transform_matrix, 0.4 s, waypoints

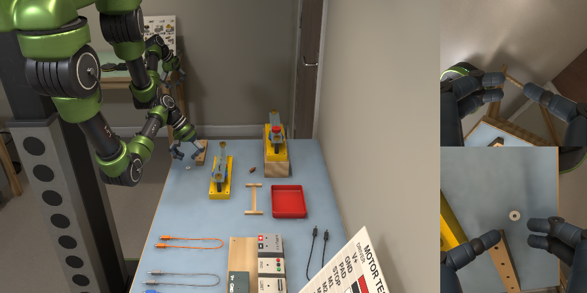R 237 241 48, 0 1 -100, -99 13 0, 30, tips 0 -24 128, 12 24 130, -12 24 130. L 100 759 142, 0 0 -100, 85 53 0, 22, tips 0 20 130, 12 -19 130, -12 -19 131. Base. Camera 499 -1005 851, -9 85 -51, 100 7 -5
right matrix: -0.128 -0.992 0.004 0.237 -0.992 0.129 0.008 0.241 -0.008 -0.003 -1.000 0.048; gripper: 0.030; thumb: 0.000 -0.024 0.128; index: 0.012 0.024 0.130; middle: -0.012 0.024 0.130
left matrix: -0.528 0.849 0.000 0.100 0.849 0.528 -0.003 0.759 -0.003 -0.001 -1.000 0.142; gripper: 0.022; thumb: 0.000 0.020 0.130; index: 0.012 -0.019 0.130; middle: -0.012 -0.019 0.131
base: 0.000 0.000 0.000

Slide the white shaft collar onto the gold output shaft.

right matrix: -0.136 -0.991 0.004 0.236 -0.991 0.136 0.008 0.241 -0.009 -0.003 -1.000 0.028; gripper: 0.028; thumb: 0.000 -0.023 0.128; index: 0.012 0.023 0.130; middle: -0.012 0.023 0.129
left matrix: -0.528 0.849 0.001 0.100 0.849 0.528 -0.003 0.759 -0.003 -0.001 -1.000 0.141
